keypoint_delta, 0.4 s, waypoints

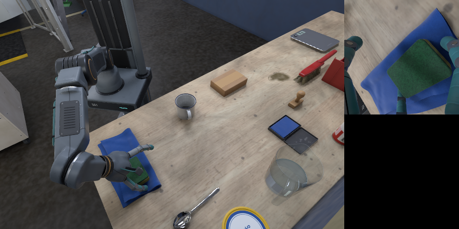R -156 618 297, 40 83 40, -59 56 -58, 137, tips 0 -77 147, 66 38 146, -66 38 146. Camera 662, -5 76 65, 100 6 0

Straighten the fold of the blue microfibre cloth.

R494441504503497502498502497t500500499i501500500m500500500
